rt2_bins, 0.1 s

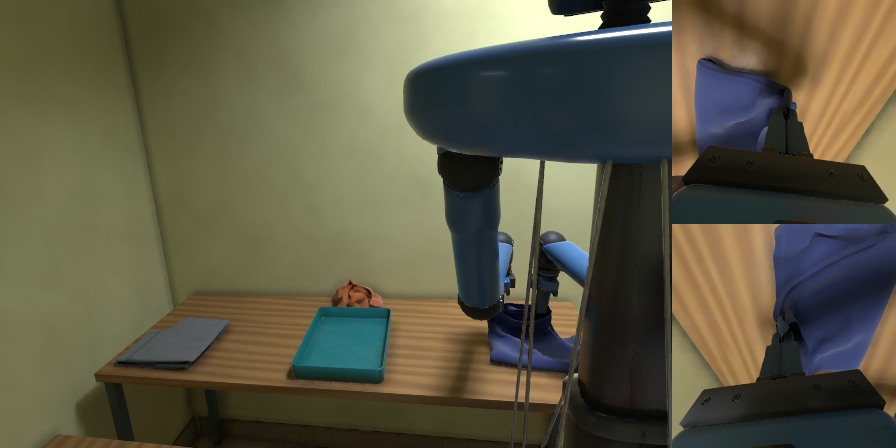R 551 -52 120, 15 4 -99, -99 0 -15, 4. L 549 74 121, 15 -3 -99, 99 1 15, 6. Base. Camera -731 304 746, 95 20 -25, 19 -98 -7

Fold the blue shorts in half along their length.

0 122 127 135 128 125 128 255 121 127 135 128 124 128 242 128 128 128
